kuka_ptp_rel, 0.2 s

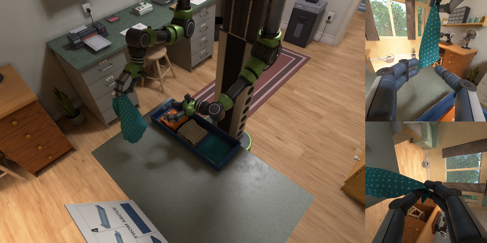R joints -15 3 112 3 -90 6, 615 -47 338, 87 20 -44, 45 1 89, 0, tips 0 -6 147, 12 5 148, -12 4 148. L joints -2 -14 80 94 -68 -24, 480 59 194, 86 -50 -7, -51 -86 -3, 32, tips 0 25 146, 12 -23 147, -12 -24 146. Torso joints 839. Base. Camera 848 657 950, -39 -51 -77, -74 67 -7

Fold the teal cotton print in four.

; hold
